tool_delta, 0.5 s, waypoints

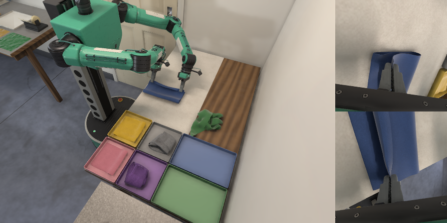R -107 971 1036, -22 85 -47, -36 -52 -77, 3. L 93 972 945, -22 85 -47, -36 -52 -78, 3. Base. Camera 1013, 0 79 61, 100 0 0

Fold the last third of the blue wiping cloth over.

R499497506497500500517 L500496505496501500517 B500500500
